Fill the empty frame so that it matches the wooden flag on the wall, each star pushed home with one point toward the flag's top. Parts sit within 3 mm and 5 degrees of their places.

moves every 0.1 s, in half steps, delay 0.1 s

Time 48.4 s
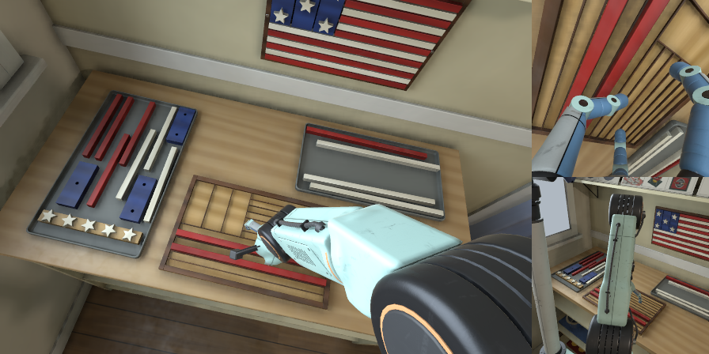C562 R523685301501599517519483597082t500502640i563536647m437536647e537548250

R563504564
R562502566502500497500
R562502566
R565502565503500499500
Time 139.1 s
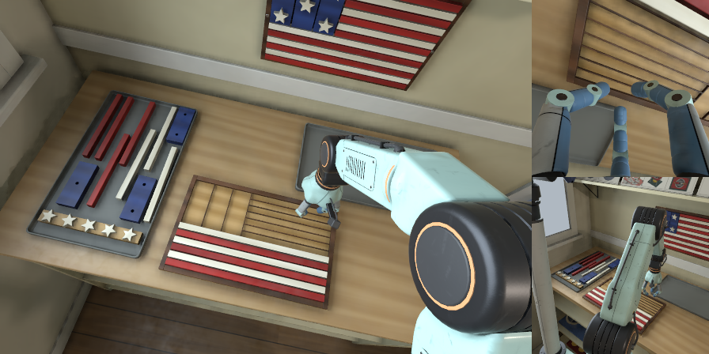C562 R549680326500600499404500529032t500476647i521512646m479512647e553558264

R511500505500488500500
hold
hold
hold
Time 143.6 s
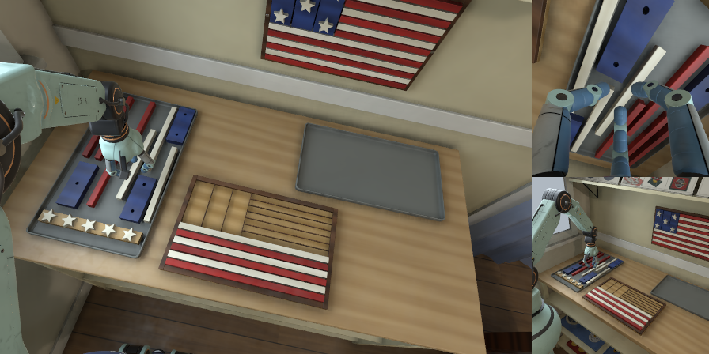C562 R428680349500600499402500522032t500476647i521512646m479512647e430559286

B500517500
B500515499
B501512499
B501510500
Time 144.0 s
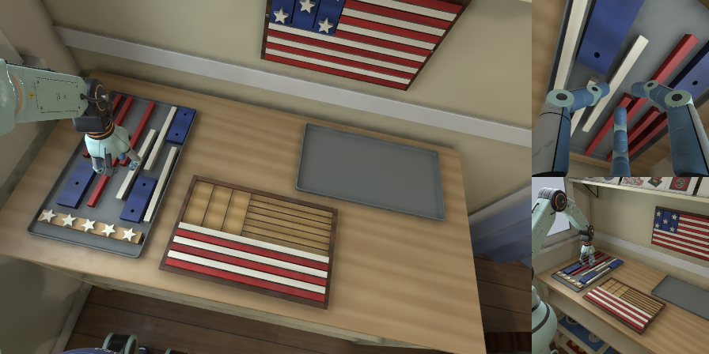C562 R422680350500600499402500522032t500476647i521512646m479512647e423559287

B500507500
B500505500
hold
B500501500
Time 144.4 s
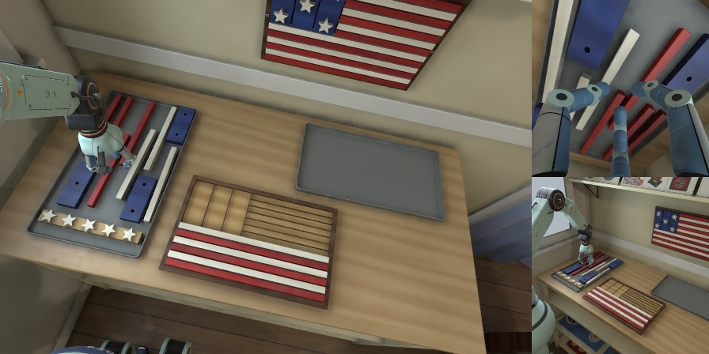C562 R419680350500600499402500522032t500476647i521512646m479512647e421559287

B501502500
B502505500
B504507500
B504508500
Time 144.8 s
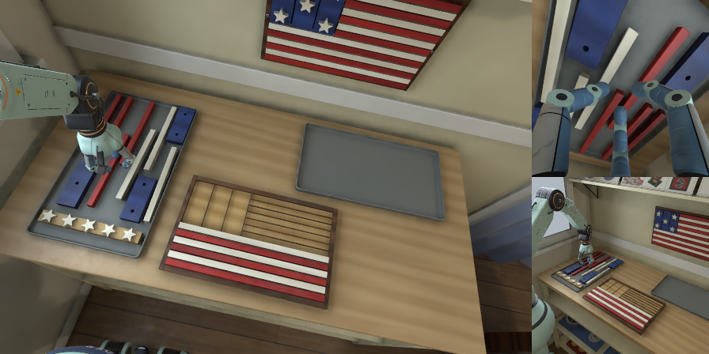C562 R418680351500600499402500522032t500476647i521512646m479512647e419559288

B504508500
B504508500
B504508500
B504507500
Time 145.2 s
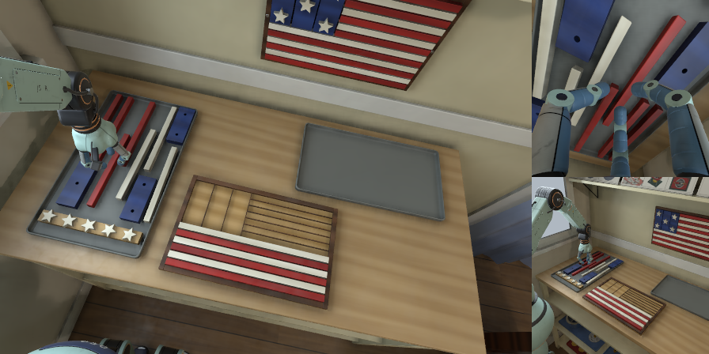C562 R415680353500600499402500522032t500476647i521512646m479512647e417559290

B503505500
hold
hold
hold
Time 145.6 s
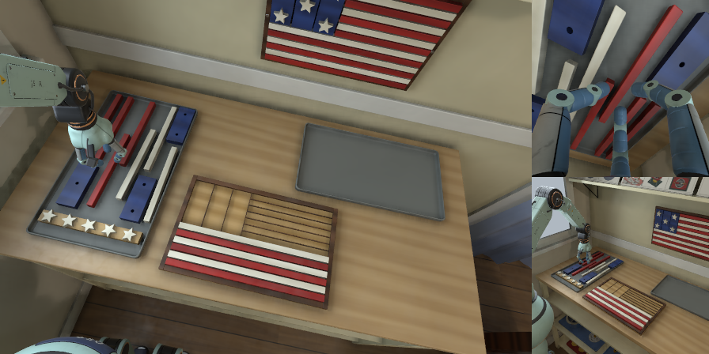C562 R412681355500600499402500522032t500476647i521512646m479512647e415559292

hold
hold
hold
hold
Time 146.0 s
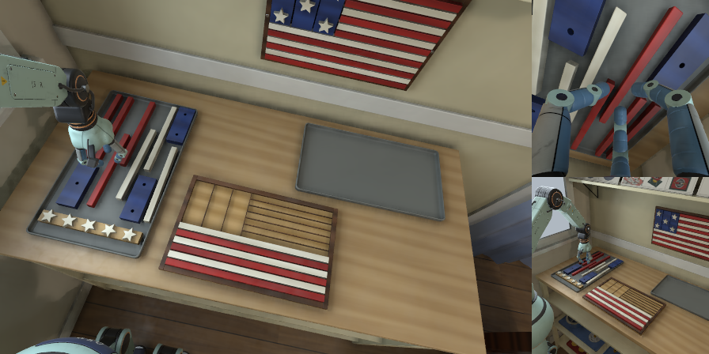C562 R413680355500600499402500522032t500476647i521512646m479512647e415559291

hold
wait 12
R490516501
R480532501
R474538502500498500500
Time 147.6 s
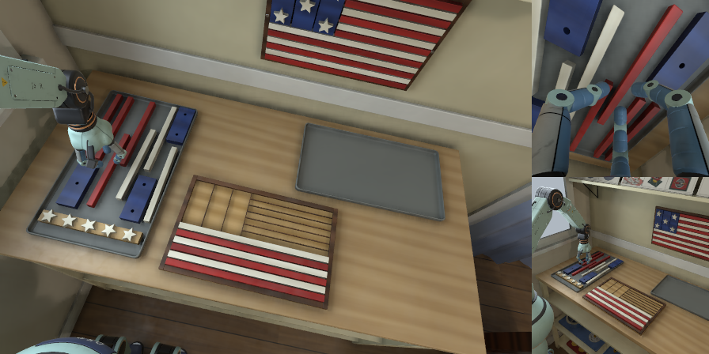C562 R411684355500600499402500522032t500476647i521512646m479512647e414561293

R476536503502498501500
R486528500
R494520501
R497518501
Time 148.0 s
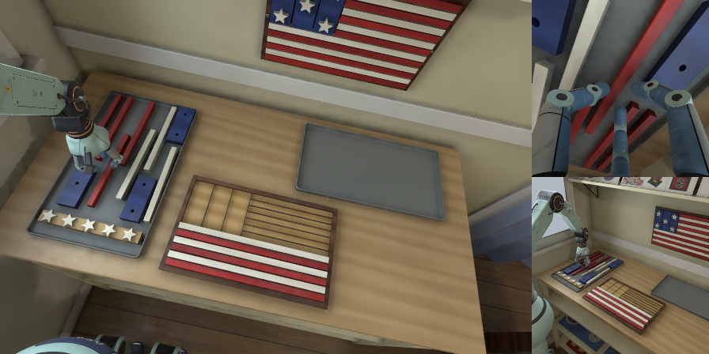C562 R407690355500600500402500521032t500476647i521512646m479512647e412564295

R497518501
R498518499
R498518499
R500512500
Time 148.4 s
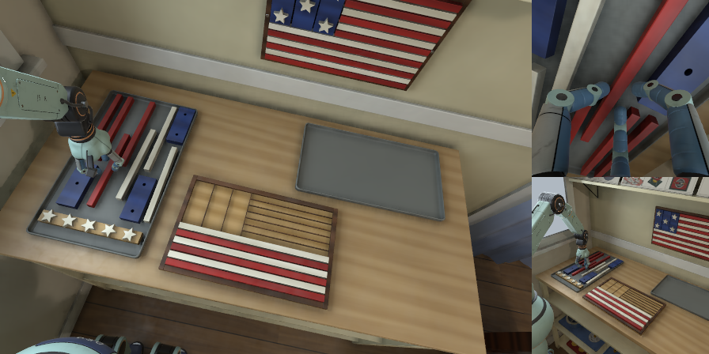C562 R407694355500600500402500521032t500476647i521512646m479512647e412566297

R500508500
hold
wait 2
Rt500505500i496498500m504498500
hold
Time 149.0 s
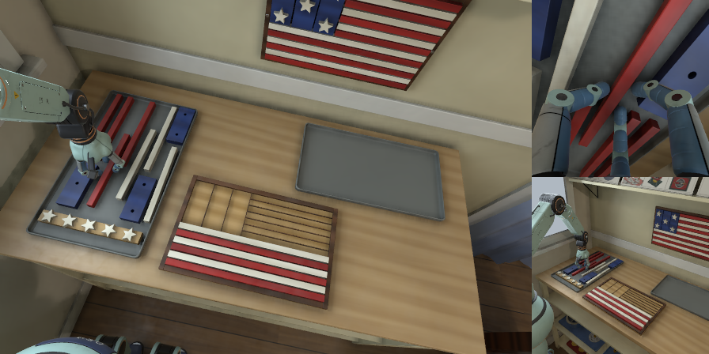C562 R407695355500600500402500521032t500476647i520512646m479512647e412567298

Rt500505500i496498500m505498500
Rt500504500i496497500m504498500
Rt500504498i496497498m504497498
Rt500510495i489493494m511493494
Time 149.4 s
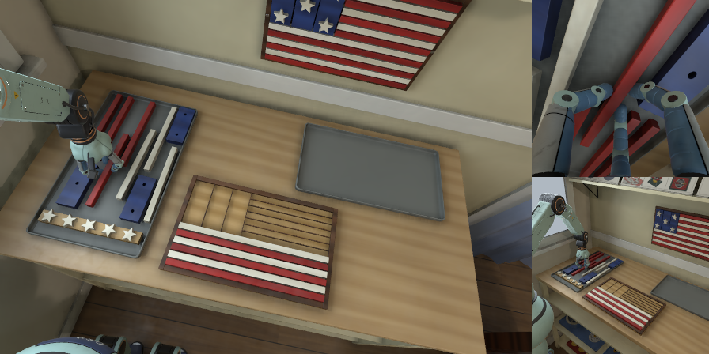C562 R407695355500600500402500521023t500481647i517510647m484510647e412567298

Rt500515492i483489489m517489489
Rt500515492m516489489
Rt500516492i488490492m512489491
Rm509490493
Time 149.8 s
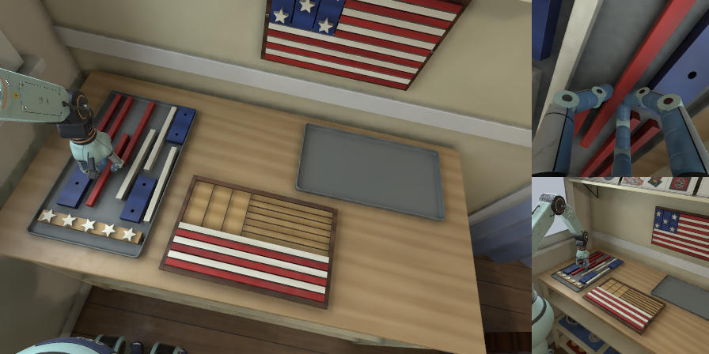C562 R407695355500600500402500521011t500482646i507509642m494509642e412567298

Ri491490494
hold
hold
R500492500
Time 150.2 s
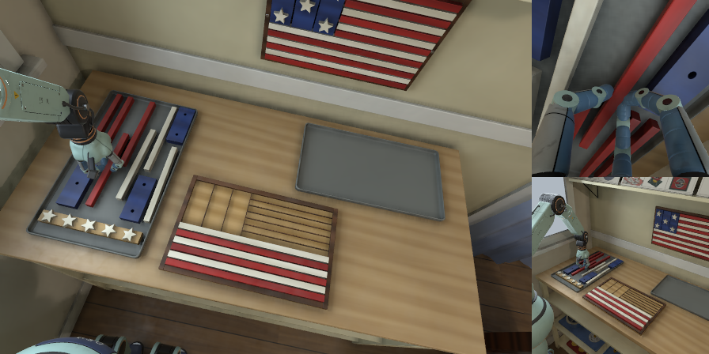C562 R407695355500600500402500521010t500482646i506509642m494509642e412567298

R501486498
R500484500
R502482501
R504478498
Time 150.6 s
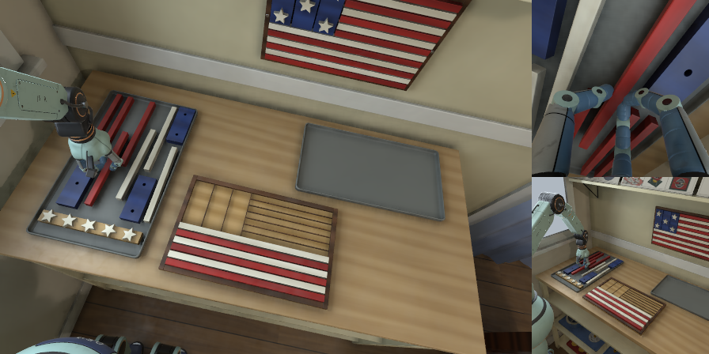C562 R407692355500600500402500521010t500482646i506509642m494509642e412565296

R506476494
R505484496
R501494498
hold
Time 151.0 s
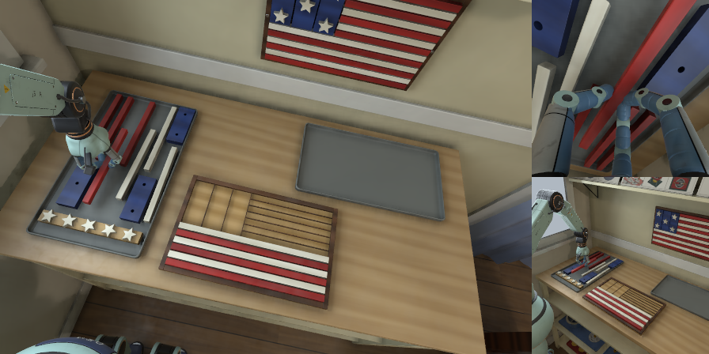C562 R408688354500600500402500521010t500482646i506509642m494509642e412563295

hold
R516490498500504500500
R535480495500508500500
R556476492500514500500
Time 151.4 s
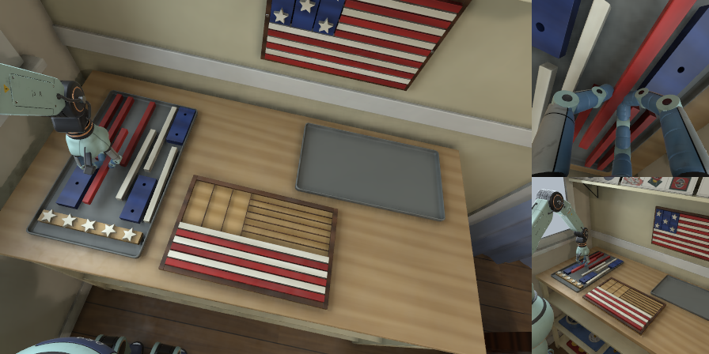C562 R410687354500600500403500523010t500482646i506509642m494509642e414561293

R570482489498522499500
R578492487497528501500
R582498485497532501500
R585500485497532501500
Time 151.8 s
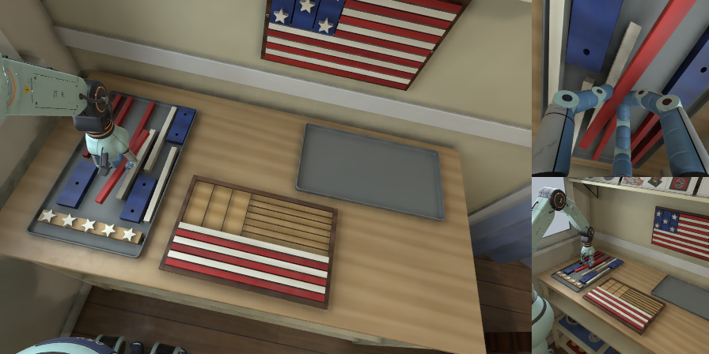C562 R423684352499600499407500537010t500482646i506509642m494509642e421559292

R587500486497532501500
R589500485497532501500
R589500485498532499500
R591500486498532499500
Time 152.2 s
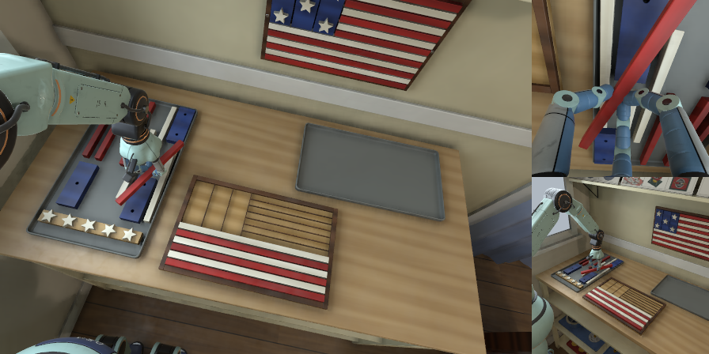C562 R445684348498600497421500561010t500482646i506509642m494509642e433559290

R591500486497532501500
R589500485497532501500
R591500486498532499500
R591500486497532498500
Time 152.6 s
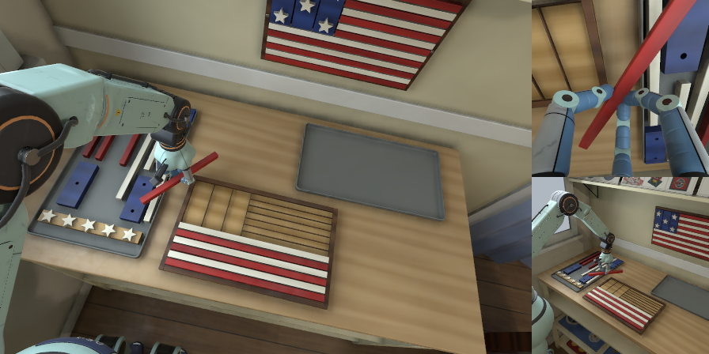C562 R462684346497600497436500577010t500482646i506509642m494509642e441561289

R591500486496532499500
R590500488497532501500
R587500489498532499500
R585498487498532499500
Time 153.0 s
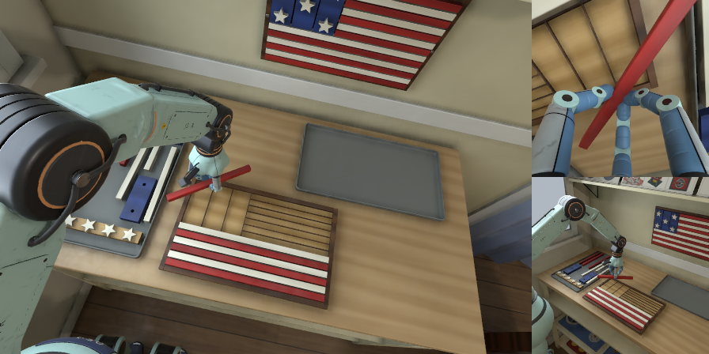C562 R485684342495600495459502591010t500482646i506509642m494509642e454567287

R588498484498532499500
R589500485498532499500
R591502486497532501500
R593502487497532501500
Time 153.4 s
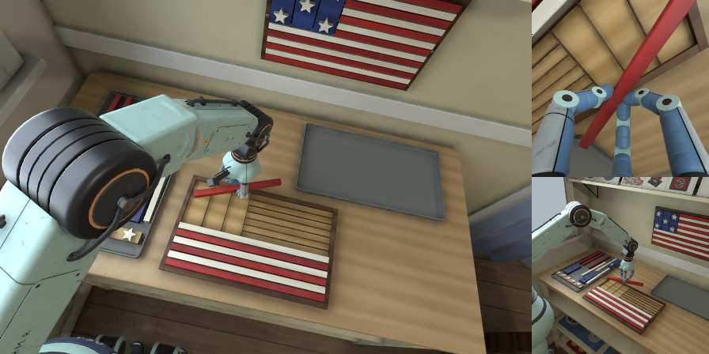C562 R504684339494600495483504598010t500482646i506509642m494509642e465574285

R589502490498530499500
R585500487498532499500i492489493
R585500485500530500500
R583512484500526500500
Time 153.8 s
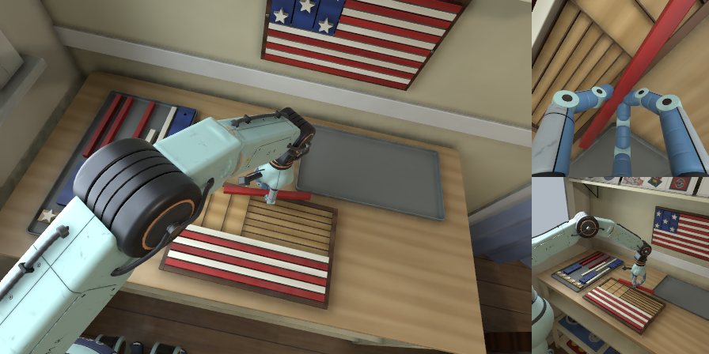C562 R524684336492600495507506600010t500482646i506508642m494508642e476584283

R569526486498522499500
R546526492
R523518498
R508508498
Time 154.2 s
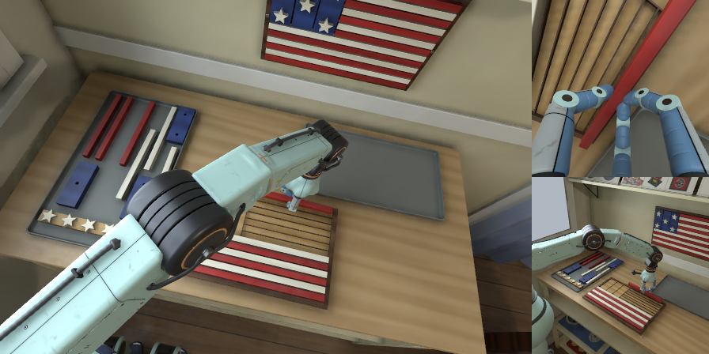C562 R537688334491599495520507598010t500482646i506508642m494508642e482595282

hold
hold
hold
R499504502500502500500
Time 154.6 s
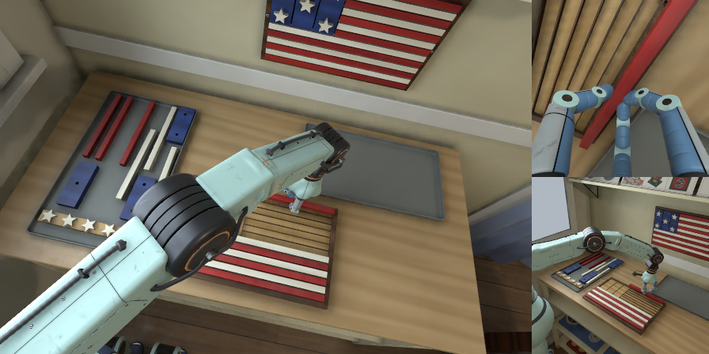C562 R537689333492600495519506598010t500482646i506508642m494508642e482596282

R497508501
R498510499499502502500
R500508500
R500506500
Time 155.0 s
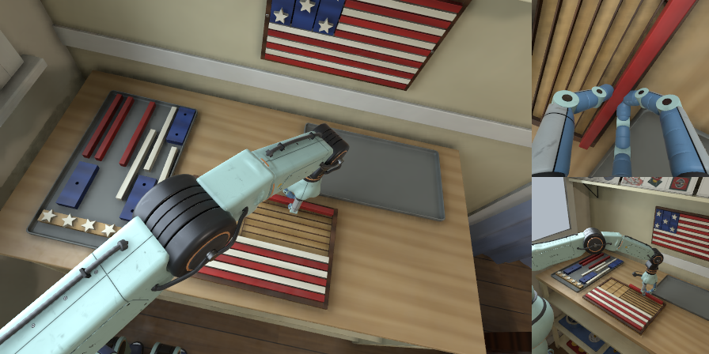C562 R537691333491599495521507598010t500482646i506508642m494508642e482597282

R500504500
hold
hold
hold
R500502500498498499500
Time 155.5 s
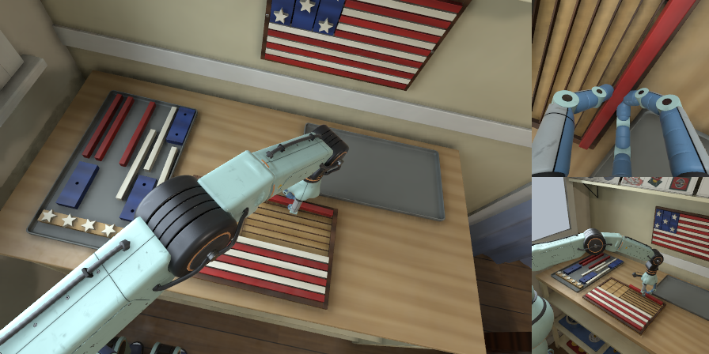C562 R537691333491599495521507598010t500482646i506508642m494508642e482598282

hold
R500504500
hold
R503504499
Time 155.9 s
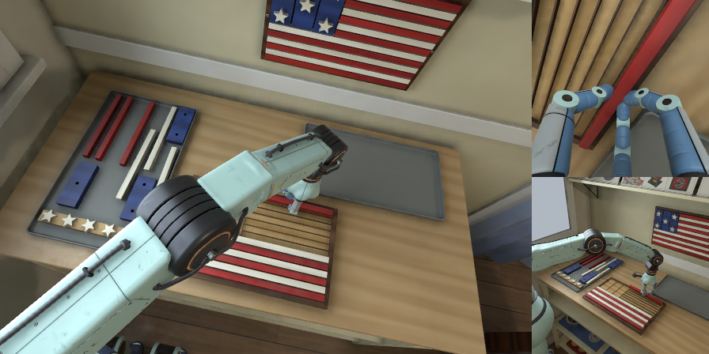C562 R537692333491599494520508598010t500482646i506508642m494508642e482598283

R503504499
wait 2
R500500500
R503500499499500497500
R503502499
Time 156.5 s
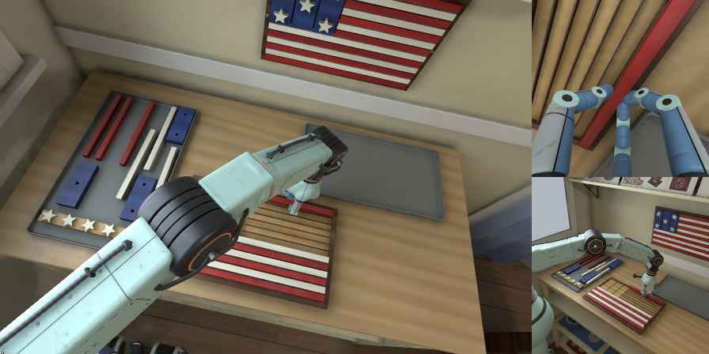C562 R538693333492599494520508598010t500482646i506508642m494508642e482599283

R500502500499500497500
R499502502499500497500
R499502502499500497500
R500502500499500497500
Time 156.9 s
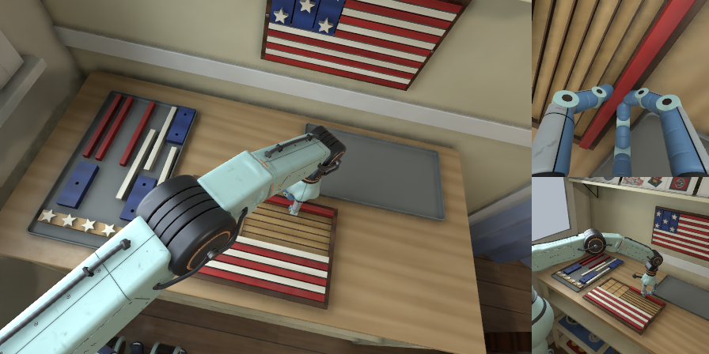C562 R538693333494600494520508598010t500482646i506508642m494508642e482598283

R500502500499500497500
hold
hold
hold
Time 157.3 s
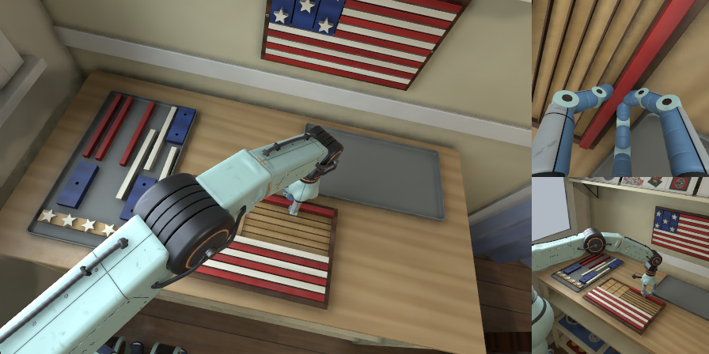C562 R538693333495600493520508598010t500482646i506508642m494508642e482598283

hold
R500502500498500499500
R503502499
hold
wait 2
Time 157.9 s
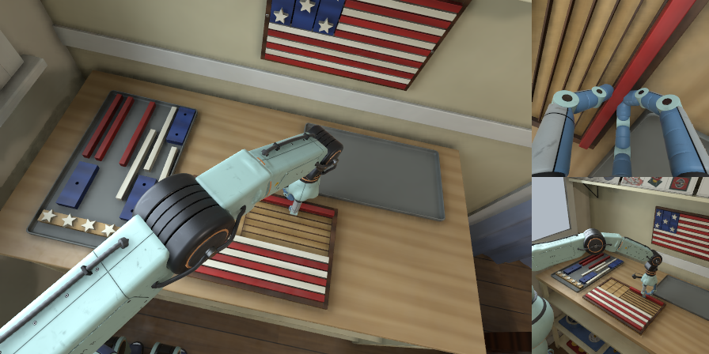C562 R538694333496600493520508598010t500482646i506508642m494508642e482598283

Rt500514493i493492495m507492495
R500498500t500506497i501497500m499497500
Rt500497500i511503504m490502504
R500496500t500494500i514504504m486504504
Rt500495500i515504504m485504504
Rt500496501i513503503m486503503
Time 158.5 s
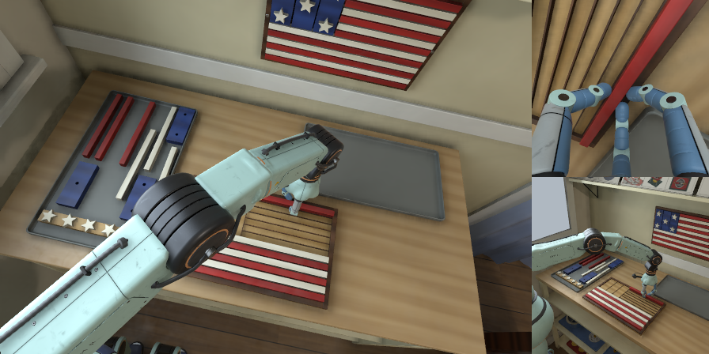C562 R538693333496600493521508598026t500477646i517511646m484511645e482597283

Rt500499501i509502502m489503503
Ri507502501m491503502
R500504500t500501500i505502501m493503502
R500498500i503501501
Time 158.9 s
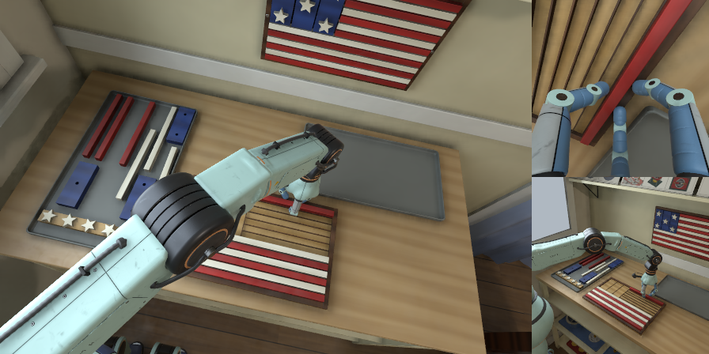C562 R538692333496600493520508598035t500476647i525513647m478512646e481597283

R500492500i501501501
R499482502i497499500
R493472503i495499500m504499500
R476464510500492500500i495499499m506498499
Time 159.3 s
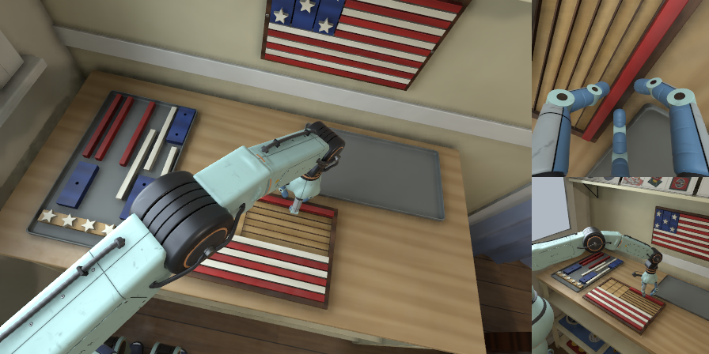C562 R538690333496600493521508598039t500476647i525513647m473514648e481596283

R458462520500482500500i497499499
R437474530500474500500
R419490538502468501500
R413500540502466501500
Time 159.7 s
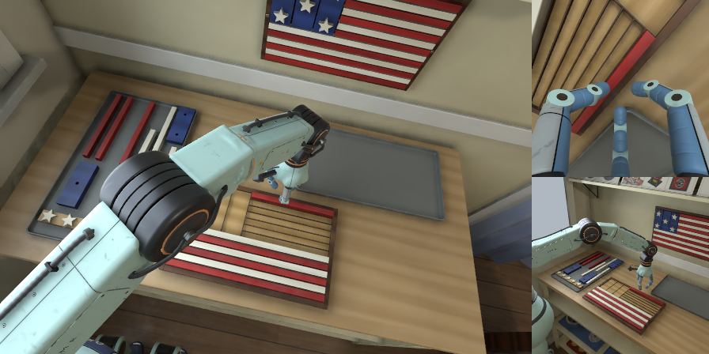C562 R527683339497600493505508600032t500476647i521512647m479512647e475587285

R413502540502468501500
R413502540502468501500
R413502540502466501500
R413506540502466501500
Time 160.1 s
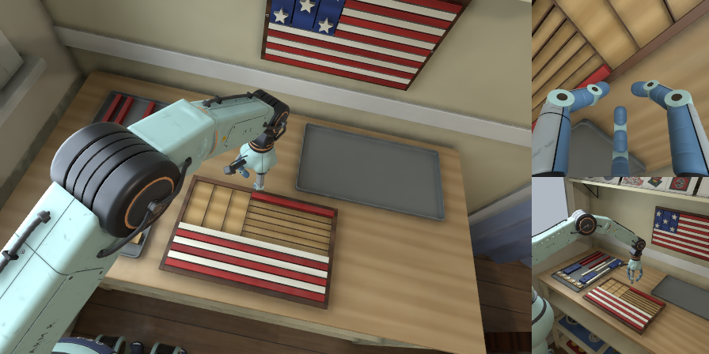C562 R505684349499600493477506597032t500476647i521512647m479512647e463579291

R414506539503466502500
R415506537503466502500
R418502536502468501500
R417502538502468501500
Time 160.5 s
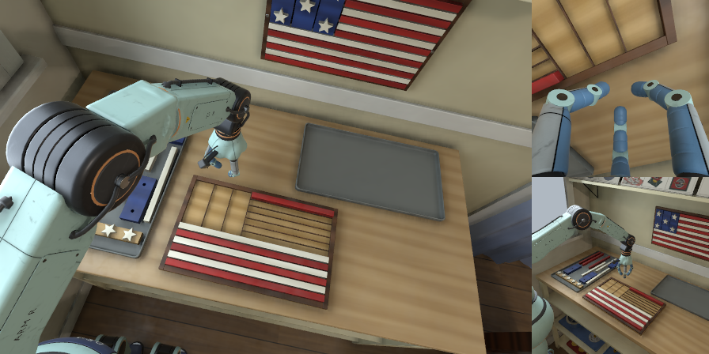C562 R487685357500600495453505588032t500476647i521512647m479512647e453576295

R414502539502466501500
R412502538502466501500
R414502539503466502500
R414502539503468502500
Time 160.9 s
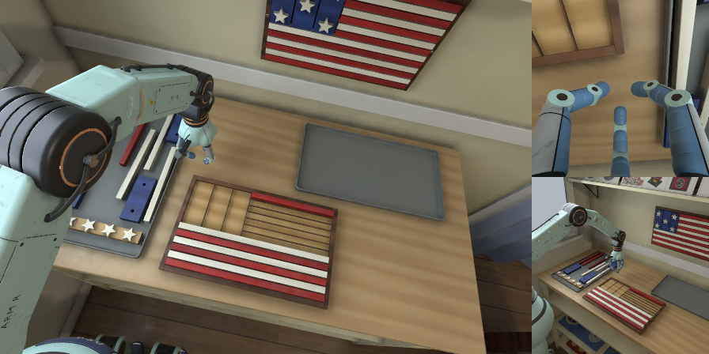C562 R467685366500600496431503573032t500476647i521512647m479512647e443576299

R415502537502468501500
R417502538502466501500
R418502539502466501500
R419502542502468501500
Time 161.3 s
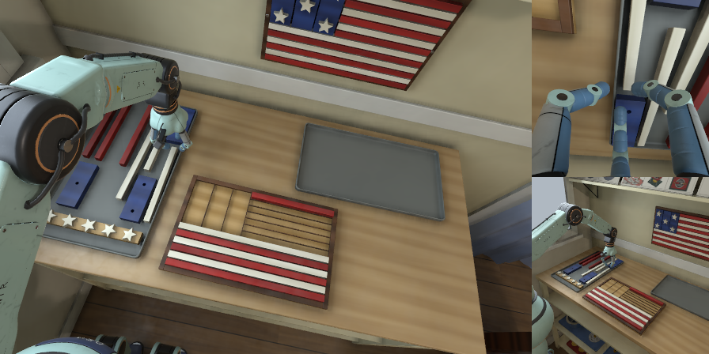C562 R449686374501600498415502553032t500476647i521512647m479512647e433579303

R419504542503466502500
R417504541503466502500
R418506536502468501500
R424520534502472501500
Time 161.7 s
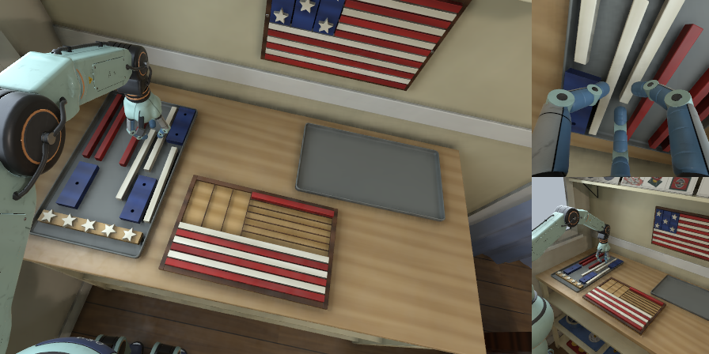C562 R431687383500600499405501530032t500476647i521512647m479512647e424585307

R436532527502478501500
R459528518502488501500
R482514509
R495504504
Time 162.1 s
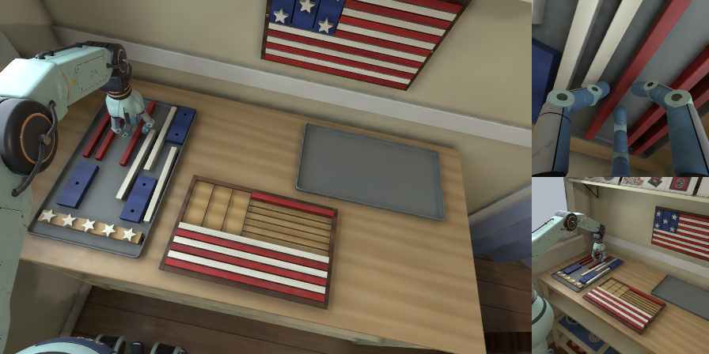C562 R421692388500600499402500520032t500476647i521512647m479512647e419592309

hold
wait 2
R498506499
R497514501503500499500
R497514501
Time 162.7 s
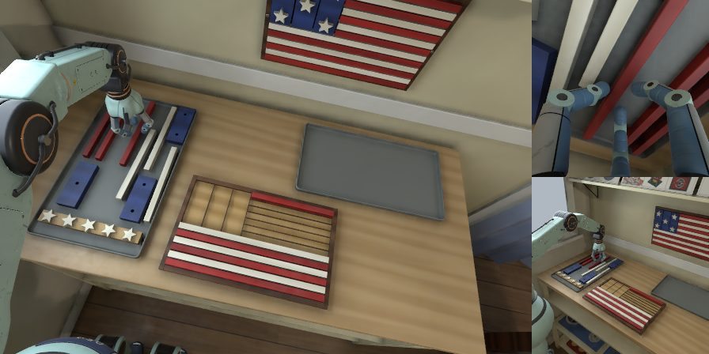C562 R421692388500600500402500520032t500476647i521512647m479512647e419592309

R500510500500500500500
R500506500
R499504502
hold
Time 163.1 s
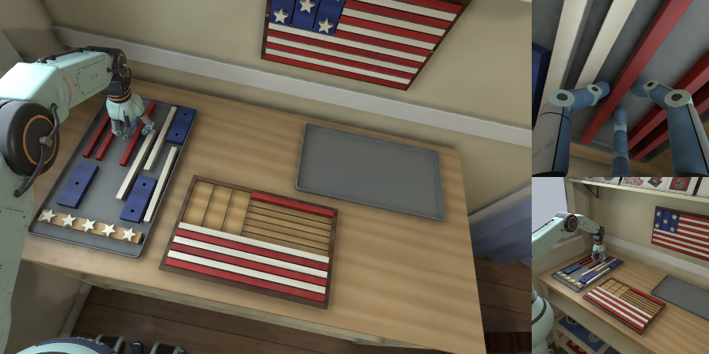C562 R421695388500600501402500520032t500476647i521512647m479512647e419593310

hold
hold
Rt500506500i496498500m505497500
R500502500
Rt500506500i496498500m505497500
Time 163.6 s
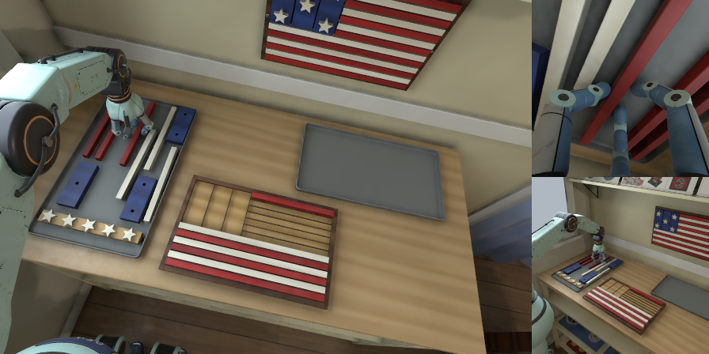C562 R420695388500600501402500520028t500479647i519511647m481511647e419593310

Rt500501500i496497500m504498500
Rt500507497i493496497m508495496
Rt500513493i487492492m514491491
Rt500516492i485490490m515490490
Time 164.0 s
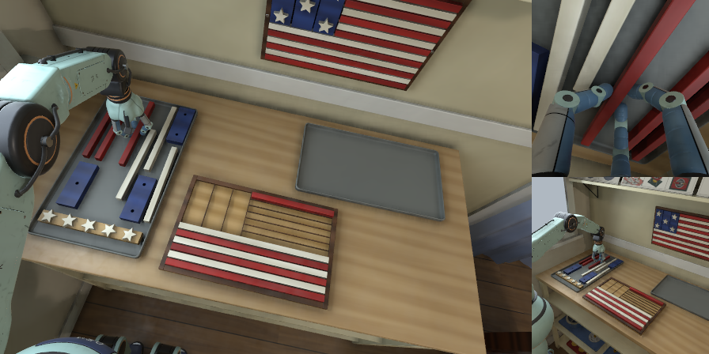C562 R420695388500600501402500520019t500481647i514510646m487509646e419594310

Ri490491493m509491493
Rt500515492i491490493m509490493
Rt500516492
hold
Ri492490494
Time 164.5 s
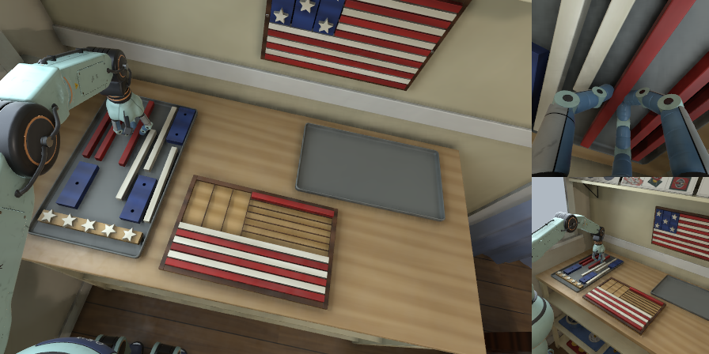C562 R420695388500600501402500520011t500482646i507509642m494509642e419594310

hold
R500496500
R500490500
R500486500
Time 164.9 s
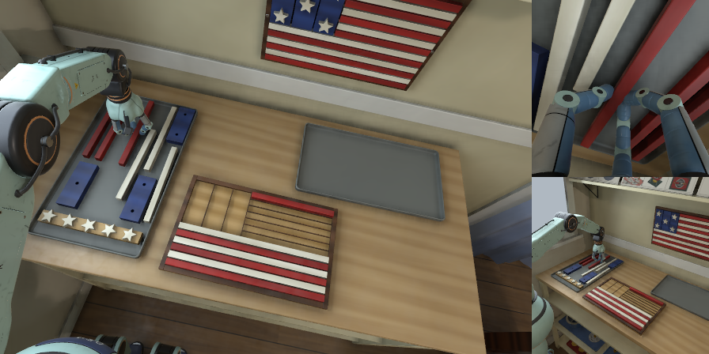C562 R420695388500600501402500520010t500482646i507509642m494509642e419593310

R500484500
R501480498
R502476494i493490494m507489494
R504478493
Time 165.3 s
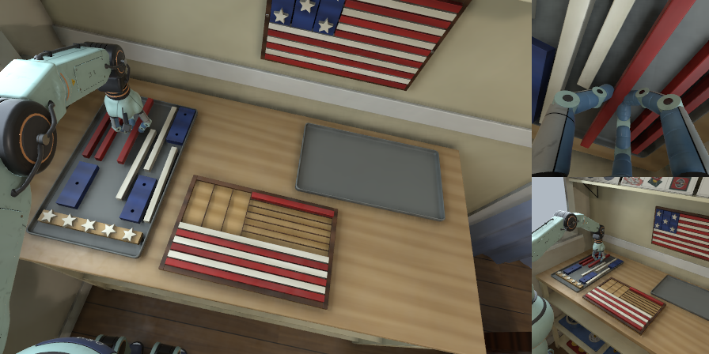C562 R420691388500600501402500520010t500482646i507509642m494509642e419591309

R502488497
hold
hold
hold
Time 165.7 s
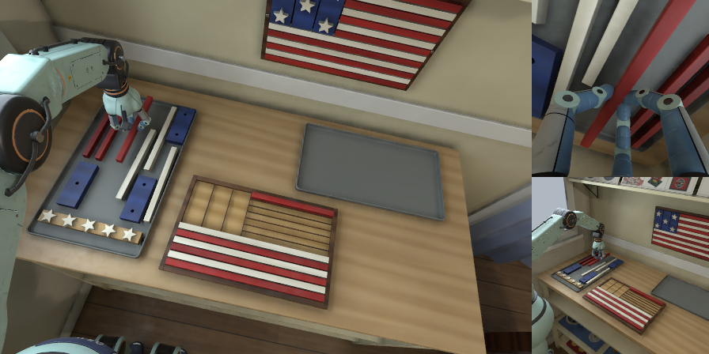C562 R421688387500600501402500520010t500482646i507509642m494509642e419588308

R516490491500504500500
R531480482500508500500i494489495m507488494
R547478473498516499500
R557484469497522501500
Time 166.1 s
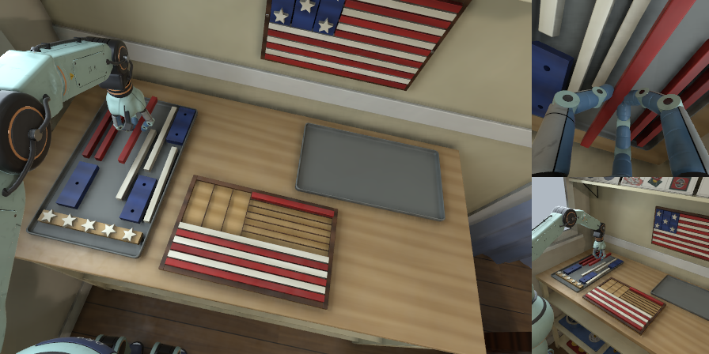C562 R425686384500600501403500525010t500482646i507509642m494509642e421585307

R569490465497528501500
R577496460497530501500
R578498456496532499500
R577498453496532499500m506488494
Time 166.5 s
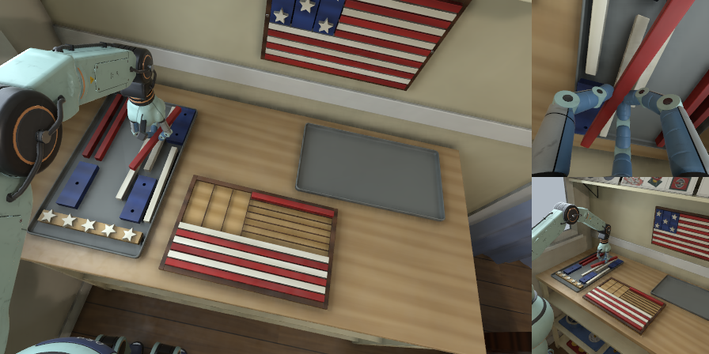C562 R443684375500600498412501548010t500482646i507509642m494509642e430577302

R579498454497532501500
R582500454497534501500
R579500457497532498500i495489495m505488495
R578500459497532498500
